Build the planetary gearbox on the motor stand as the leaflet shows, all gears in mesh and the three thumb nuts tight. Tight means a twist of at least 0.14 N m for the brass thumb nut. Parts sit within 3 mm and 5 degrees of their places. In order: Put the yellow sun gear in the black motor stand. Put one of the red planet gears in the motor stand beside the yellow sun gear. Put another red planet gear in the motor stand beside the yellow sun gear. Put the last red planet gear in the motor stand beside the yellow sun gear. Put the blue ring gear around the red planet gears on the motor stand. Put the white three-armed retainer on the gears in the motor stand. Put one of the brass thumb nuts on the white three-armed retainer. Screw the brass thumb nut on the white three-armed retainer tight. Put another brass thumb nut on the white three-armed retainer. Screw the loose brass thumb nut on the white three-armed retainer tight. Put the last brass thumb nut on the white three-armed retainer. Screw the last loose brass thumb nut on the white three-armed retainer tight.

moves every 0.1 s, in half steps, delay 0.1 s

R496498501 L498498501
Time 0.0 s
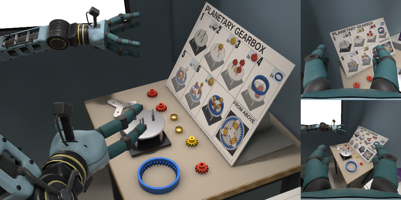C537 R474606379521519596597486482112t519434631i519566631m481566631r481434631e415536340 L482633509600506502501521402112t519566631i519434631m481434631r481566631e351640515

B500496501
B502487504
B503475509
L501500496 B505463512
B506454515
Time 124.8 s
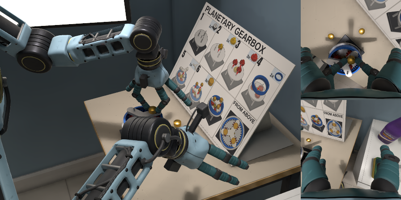C537 R523651401557568546563500423112t519426627i519575627m481574627r481426627e449618313 L493665467504600509590501456112t519592615i519408615m481484629r481518630e418625480

hold
Lr500486495
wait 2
L501498498500532500500
L507498494500566500500
L510498491500606500500
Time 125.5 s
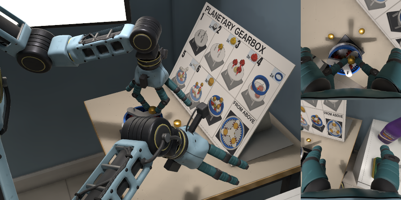C537 R523651401557568546563500423112t519426627i519575627m481574627r481426627e449618313 L493665467504600509588501453112t519592615i519408615m481485629r481517630e418625480

L511498487498630501500
L508498483498646501500e508476543
L505498480498654501500e510474543
L500498479500656500500e510472541
L496498478498656501500e510474537
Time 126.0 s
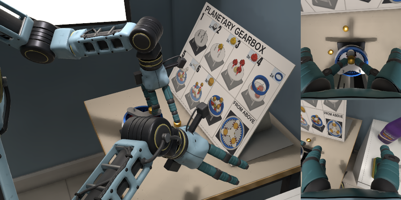C537 R523651402557568546563500423112t519426627i519575627m481574627r481426627e449617313 L496665465509600503522501403112t519592615i519408615m481485629r481517630e419622487

L490498480498656501500e509474533
L486498481498658501500e511474530
L481498485498658501500e510474528
L480498487498658501500e512472526
L477498492498656501500
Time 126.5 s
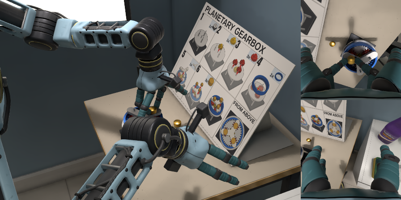C537 R523651401557568546563500423112t519426627i519575627m481574627r481426627e449618313 L494665460506600494424501435112t519592615i519408615m481485629r481517630e421617493

L476498495498656501500
L475498501498656501500
L474498505500658500500
L476498511500658500500
L479498514500658500500
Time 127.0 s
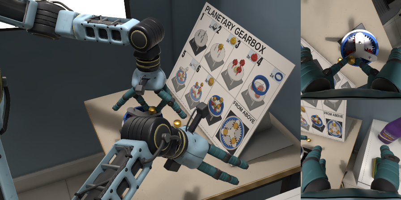C537 R523651402557568546563500423112t519426627i519575627m481574627r481426627e449618313 L490665459498600491407501536112t519592615i519408615m481485629r481517630e423612498

L482498518501656502500
L487498520501656502500
L491498521501656502500
L496498522500658500500e513464515
L502498522500658500500
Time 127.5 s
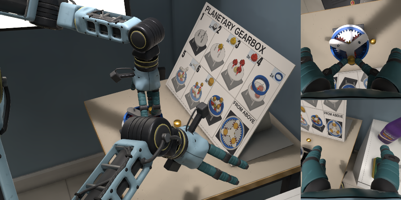C537 R523651402557568546563500423112t519426627i519575627m481574627r481426627e449618313 L487665463491600499489500599112t519592615i519408615m481485629r481517630e425606501

L506498521500658500500
L512498520500658500500
L515498516500658500500
L518498512500658500500
L519498507499654498500
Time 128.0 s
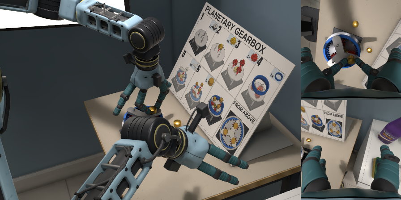C537 R523651402557568546563500423112t519426627i519575627m481574627r481426627e449617313 L489665467494600507583501556112t519592615i519408615m481485629r481517630e427600504

L518498503499640498500
L515498500499618498500
L508498500502580499500
L504498499
hold
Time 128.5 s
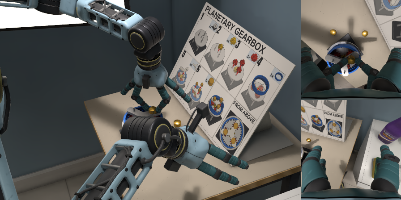C537 R523651402557568546563500423112t519426627i519575627m481574627r481426627e449617313 L493665468502600509595501469112t519592615i519408615m481485629r481517630e428597505

hold
hold
hold
Lm500493499r500509500
Lm500494498r500508499
Lm500494498
